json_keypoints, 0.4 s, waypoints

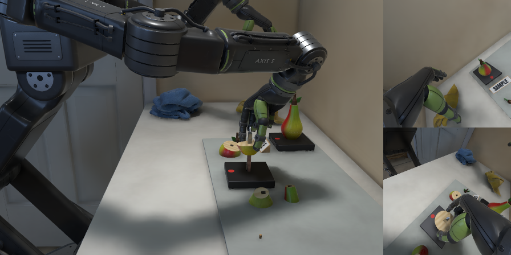R 490 -198 98, -21 -24 -95, -33 93 -16, 35, tips 15 11 125, 15 78 126, 6 45 63, -10 43 56, -22 41 51. L 548 156 251, 0 0 -100, -100 0 0, 96, tips 15 12 123, 21 -106 124, 4 -106 125, -13 -107 122, -28 -104 102. Base. Camera 391 -930 382, -4 95 -32, 100 4 -1
{"right": {"points": [514.6, -169.3, 212.3, 498.8, -223.3, 102.8, 480.6, -171.9, 94.0], "thumb": [15.2, 11.1, 124.5], "index": [15.0, 77.9, 125.6], "middle": [6.4, 44.7, 63.2], "ring": [-10.0, 43.3, 55.6], "little": [-21.7, 41.5, 50.8]}, "left": {"points": [548.5, 155.9, 370.5, 490.2, 156.0, 250.7, 606.2, 156.0, 250.4], "thumb": [15.1, 12.0, 123.1], "index": [21.1, -105.6, 124.2], "middle": [4.0, -106.2, 125.3], "ring": [-12.6, -106.9, 121.5], "little": [-28.2, -104.4, 102.2]}, "base": [0.0, 0.0, 0.000]}

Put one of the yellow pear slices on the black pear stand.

{"right": {"points": [514.7, -168.7, 180.0, 496.5, -215.7, 69.3, 483.3, -178.4, 62.9], "thumb": [16.0, 22.3, 123.5], "index": [16.1, 66.2, 124.3], "ring": [-10.2, 43.6, 55.4], "little": [-21.2, 41.5, 50.8]}, "left": {"points": [548.2, 155.7, 370.6, 490.1, 155.8, 250.7, 606.1, 155.8, 250.6]}, "base": [-0.1, 0.0, 0.000]}
